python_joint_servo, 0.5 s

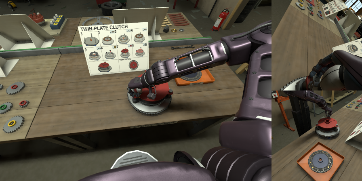R joints 108 45 -130 127 58 -29 40, 411 -62 975, -1 0 -100, 54 84 -1, 9, tips 12 29 104, 20 48 105, 5 54 105, -9 36 47, -18 35 43. Torso joints 718. Base. Head -10 55. Camera 123 -16 1429, 56 -10 -82, -17 -98 0
arm.servo_j([1.880, 0.788, -2.266, 2.208, 1.016, -0.500, 0.706])
arm.gripper.move(0.009)
arm.move_thumb(0.012, 0.029, 0.104)
arm.move_index(0.020, 0.048, 0.105)
arm.move_middle(0.005, 0.054, 0.105)
arm.move_ring(-0.009, 0.036, 0.047)
arm.move_little(-0.018, 0.035, 0.043)
torso.move(0.718)
base.move(0.000, 0.000, 0.000)
head.move(-0.174, 0.960)

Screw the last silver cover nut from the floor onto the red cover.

arm.servo_j([1.678, 0.698, -2.008, 2.372, 0.688, -1.269, 1.700])
arm.gripper.move(0.000)
arm.move_thumb(0.013, 0.037, 0.102)
arm.move_index(0.019, 0.044, 0.104)
arm.move_middle(0.005, 0.049, 0.104)
arm.move_ring(-0.009, 0.036, 0.046)
torso.move(0.714)
